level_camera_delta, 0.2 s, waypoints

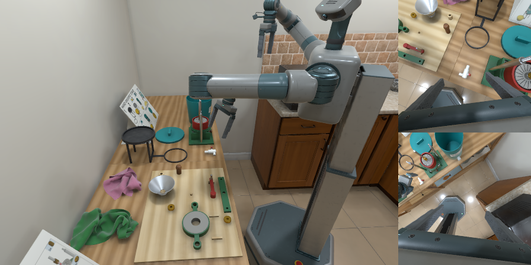R 392 257 1366, 0 100 0, 63 0 78, 128. L 96 617 1066, -32 94 -15, -51 -4 86, 128. Base. Camera 771, -1 51 86, 100 1 0

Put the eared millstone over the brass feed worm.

R500500500500500500500 L496501429503483495500 B500500500
